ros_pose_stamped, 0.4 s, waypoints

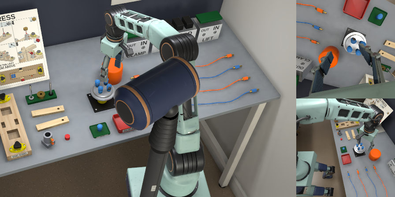R 518 173 1010, 1 0 -100, -76 65 0, 84. Base. Camera -798 423 2427, 62 -20 -76, -17 -98 12
pose: {position: {x: 0.5176, y: 0.1726, z: 1.0103}, orientation: {x: -0.421, y: 0.907, z: 0.000, w: 0.005}}
gripper: {position: 0.0841}
base: {forward: 0.0000, left: 0.0000, turn_left: 0.000}

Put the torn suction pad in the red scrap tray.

pose: {position: {x: 0.4826, y: 0.1802, z: 1.0086}, orientation: {x: -0.502, y: 0.865, z: 0.001, w: 0.000}}
base: {forward: 0.0000, left: -0.0001, turn_left: 0.000}
